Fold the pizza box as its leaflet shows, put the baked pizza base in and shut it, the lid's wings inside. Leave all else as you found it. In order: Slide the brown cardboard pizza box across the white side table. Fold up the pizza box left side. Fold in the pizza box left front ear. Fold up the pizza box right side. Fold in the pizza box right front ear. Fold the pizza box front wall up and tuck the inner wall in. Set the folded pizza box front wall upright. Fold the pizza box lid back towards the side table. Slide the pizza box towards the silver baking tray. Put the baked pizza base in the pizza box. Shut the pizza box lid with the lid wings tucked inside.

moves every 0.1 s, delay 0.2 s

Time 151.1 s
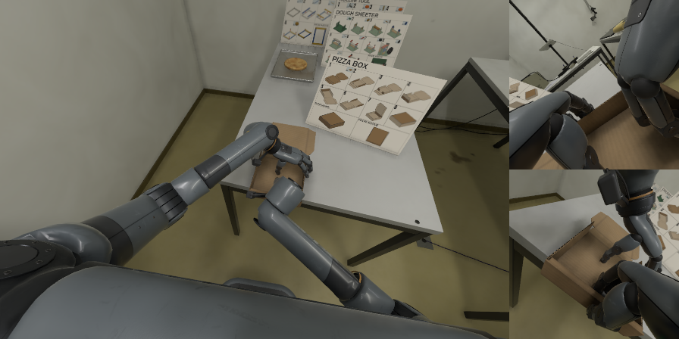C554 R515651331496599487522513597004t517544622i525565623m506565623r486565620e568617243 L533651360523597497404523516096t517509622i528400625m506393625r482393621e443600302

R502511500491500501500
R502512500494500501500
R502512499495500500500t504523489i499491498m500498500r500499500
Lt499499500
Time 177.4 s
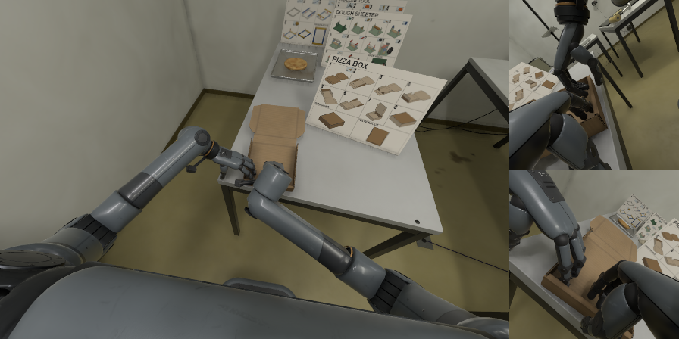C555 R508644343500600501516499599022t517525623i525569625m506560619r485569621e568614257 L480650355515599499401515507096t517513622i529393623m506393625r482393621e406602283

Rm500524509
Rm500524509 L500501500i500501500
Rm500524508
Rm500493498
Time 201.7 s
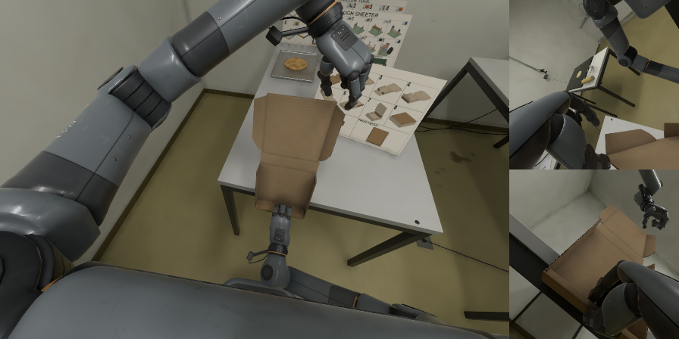C555 R519668329521550584505414550004t517533623i524554624m506554625r487553620e572616242 L543561352529595513438509578028t517485624i526425625m506456575r487460567e444548327

L454500521497511499500
L455500520497511499500
L455500520497512500500
L456502520496511500500e492487500
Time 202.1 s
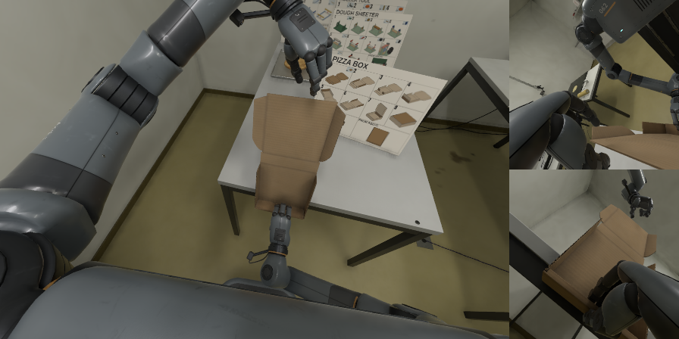C555 R519668329522550584505414550004t517533623i524554624m506554625r487553620e572616242 L524558360533594504451513586026t517483624i526425625m506456575r487460567e439547327

L460507519497510500500e492485500
L466511517498508500500e495489500
L480509510498505500500e499494500
hold
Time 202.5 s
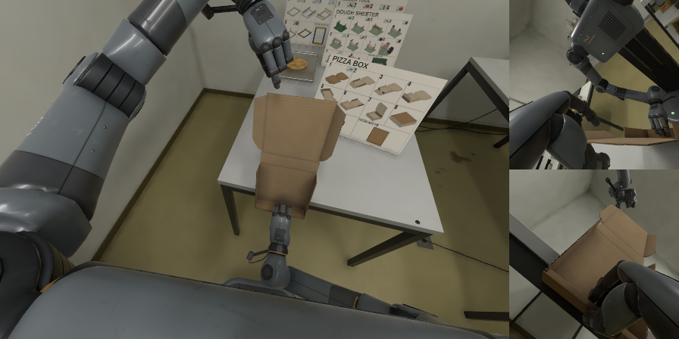C555 R519667329522550584505414550004t517533623i524554624m506554625r487553620e572616242 L506560367534594495466517592026t517483624i526425625m506456575r487460567e435543326

L500501500
hold
L499502500
L499509499
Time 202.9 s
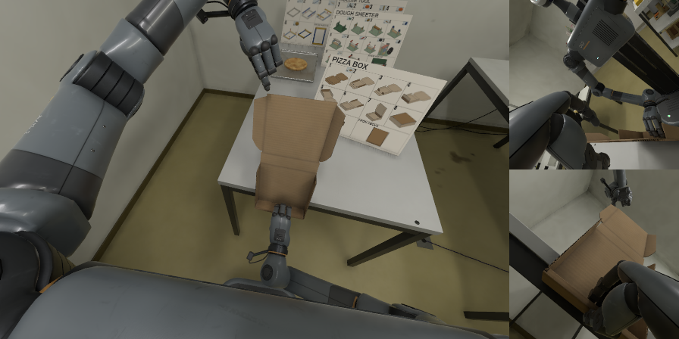C555 R519668329521550584505414550004t517533623i524554624m506554625r487553620e572616242 L503562369534594493468519593026t517483624i526425625m506456575r487460567e435542326

L499517498500499500500
L499521497
L498522497500499500500
L498522497500498500500
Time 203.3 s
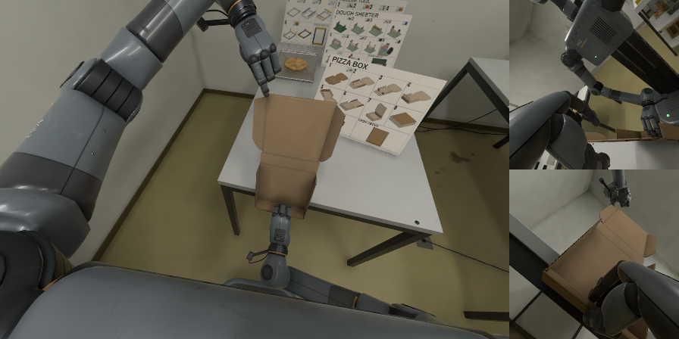C555 R519668329522550584505414550004t517533623i524554624m506554625r487553620e572616242 L502567368534594493467518593026t517483624i526425625m506456575r487460567e433545326

L498520497
L499512498
hold
L500501501
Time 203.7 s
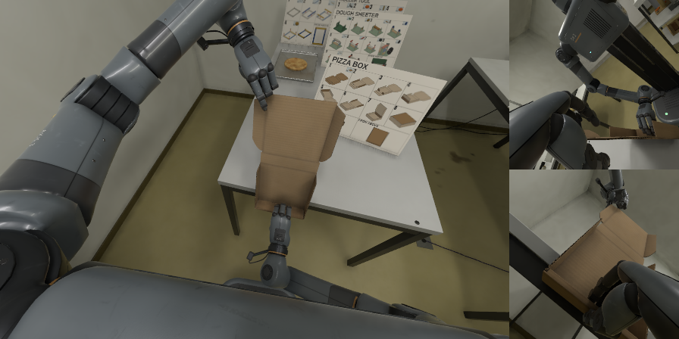C555 R519668329522550584505414550004t517533623i524554624m506555625r487553620e572616242 L502575366534594494466518592026t517483624i526425625m506456575r487460567e429551325

hold
Lt500497500i500502500
Lt500495500i499504500
hold
Lt500495500i499504500
Lt500496500i500504500
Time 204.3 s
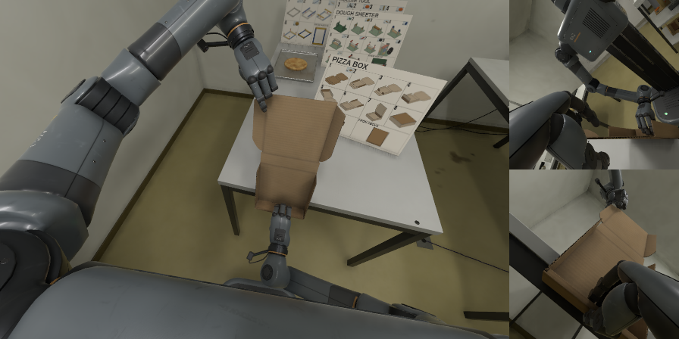C555 R519668329522550584505414550004t517533623i524554624m506555625r487553620e572616242 L502576366534594494466518592023t517481624i526426625m506456575r487460567e429552325

Lt500496500i500504500
Lt500495500i500504500
Lt500495500i500504500
Lt500495500i500504500
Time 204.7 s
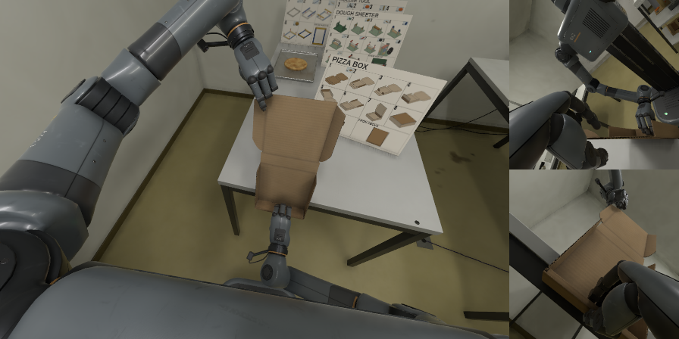C555 R519668329522550584505414550004t517533623i524554624m506555625r487553620e572616242 L502576366534594494466518592016t517476624i525431625m506456575r487460567e429551325

Lt500495500i500504500
Lt500495500i500504500
Lt500495500i500505500
Lt500495500i500505500
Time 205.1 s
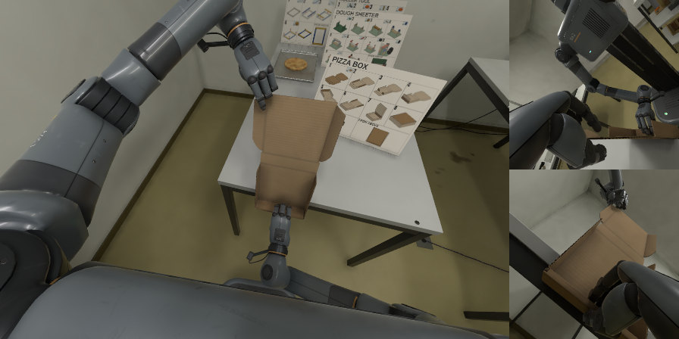C555 R519668329522550584505414550004t517533623i524554624m506555625r487553620e572616242 L502576366534594494466518592008t517470624i525436625m506456575r487460567e429551325

Lt500495500i500505500
Lt500495500i500505500
Lt500495500i500505500
Lt500495500i500505500
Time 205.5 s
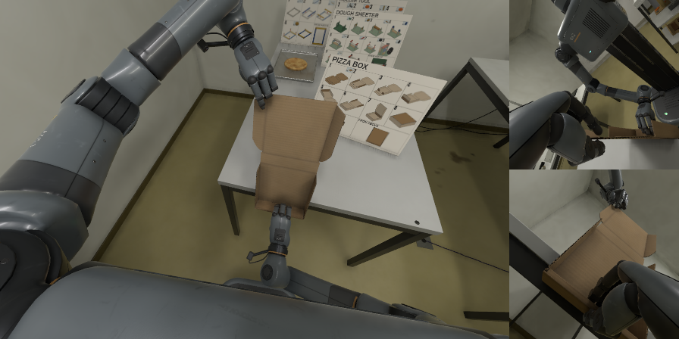C555 R519668329522550584505414550004t517533623i524554624m506555625r487553620e572616242 L502576366534594494466518592000t517464624i525441625m506456575r487460567e429551325

Lt500498499i500502499
Lt501488495i499511495m500500499r500500498
Lt503478490i498521489m500500497r500500497
Rt505531487i499487495m500497499r500499499 Lt504473487i498527485
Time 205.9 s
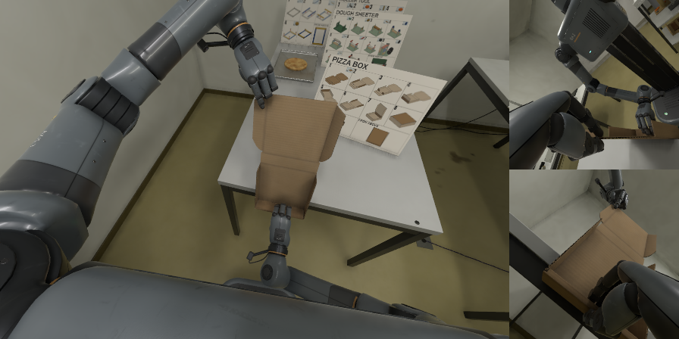C555 R519668329522550584505414550004t517533623i524554624m506555625r487553620e572616242 L502576366534594494466518592000t516461624i524445626m506456575r487460567e429551325

Lm500500497r500500497
L500500501500497501500m500500497r500500497
L500499501501485503500m500500497e481499496
L501499500502473505500m500500497r500500497e466500491
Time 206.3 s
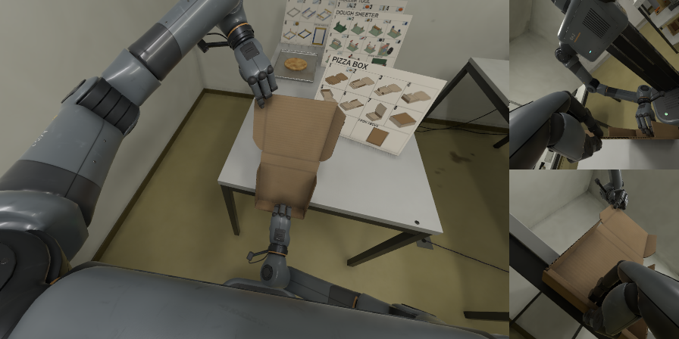C555 R519668329521550584505414550004t517534623i524555625m506555625r487553620e572616242 L502576366534594494466519592000t515458622i524447624m506456572r487460564e429552325

L500499498502467507500
L500498497503466507500t508476489m500500497r500500497
L501498497503466507500
L501498497503465507500
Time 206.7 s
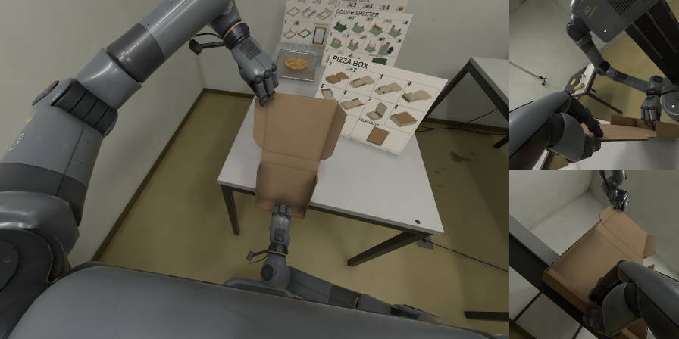C555 R519667329521550584505414550004t517534623i524555625m506555625r487554620e573616242 L502575366527596505436514576000t513458622i524447624m506456568r487460560e418551322

L502498497503465507500m500500497r500499498
L502498498503465507500e482483490
L503499499504465507500e487482493
L503499499505465507500t510476489m500499499r500498499
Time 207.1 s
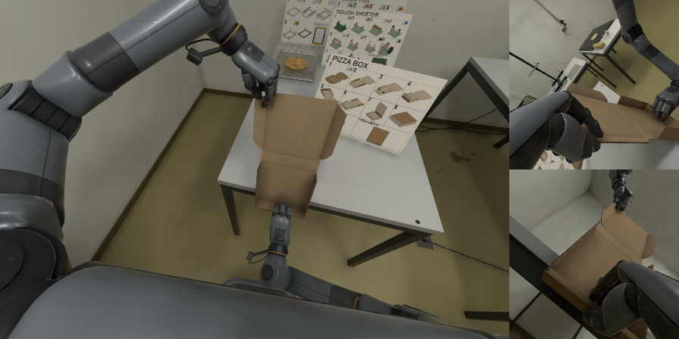C555 R519667329521550584505414550004t517534623i524555625m506555625r487554620e573616242 L501575365510598517406503535000t513458622i524447624m506456565r487459558e406548317

Ri499485494r499499500 L503499498508465506500
L504499498513465504500
L504499497515465501500
L505499497515465499500t511476489
